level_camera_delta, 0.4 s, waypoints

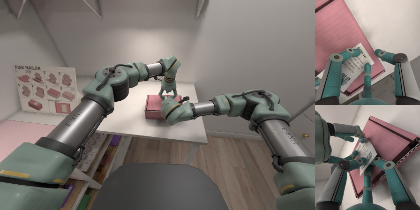R 62 417 472, 1 55 83, -1 83 -55, 3, tips 0 -11 146, 8 5 146, -7 4 146. L 65 417 564, 1 95 31, 4 -31 95, 40, tips 0 28 147, 25 -14 146, -24 -14 146. Base. Camera 517, 0 67 75, 100 0 0

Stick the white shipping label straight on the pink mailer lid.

R500500500500500500523t500492500i509504500m484509500 L500504501500500500501t500500500i500498501m500498501 B500500500
